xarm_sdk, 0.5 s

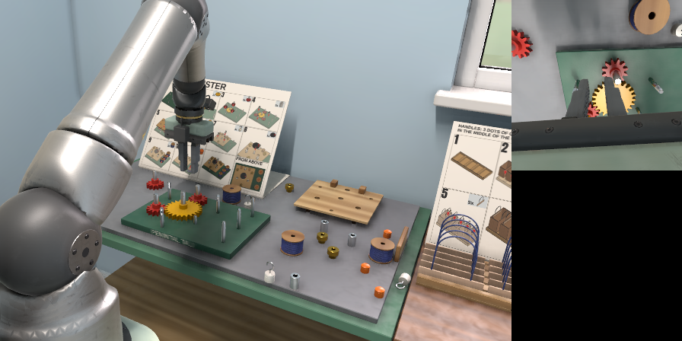R 624 210 116, -1 0 -100, 5 -100 0, 20. Base. Camera -250 -387 539, 84 40 -38, 44 -89 5
arm.set_servo_cartesian([623.8, 209.7, 115.8, -179.8, 0.6, 2.9])
arm.set_gripper_position(153)
base.move(0.0, 0.0, 0.0)

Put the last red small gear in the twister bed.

arm.set_servo_cartesian([656.5, 321.2, 114.2, -179.9, 0.4, 0.5])
arm.set_gripper_position(230)
base.move(-0.1, 0.0, 0.0)
